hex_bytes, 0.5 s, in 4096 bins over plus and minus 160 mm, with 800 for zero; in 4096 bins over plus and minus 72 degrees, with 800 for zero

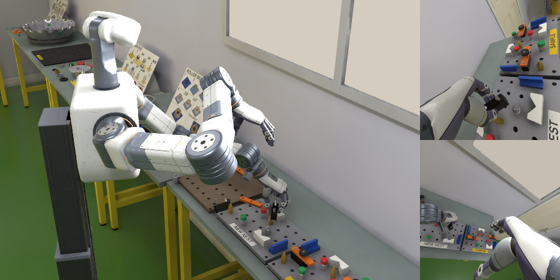R 115 672 1345, 0 100 0, 99 0 16, 96, tips 15 -12 123, 21 106 124, 4 106 125, -13 107 122, -28 104 102. L 228 1030 1519, 2 100 -2, -97 3 25, 17, tips 16 -31 124, 24 -63 125, 6 -62 125, -10 -43 56, -22 -41 51. Base. Camera 1126, 0 44 90, 100 1 0

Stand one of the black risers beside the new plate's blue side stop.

800800800800800800000800800800800800800800800800800800800800800800A3F5AD9788077DC43EF9C7F48067F9800800800800800800800800800800800800800800800
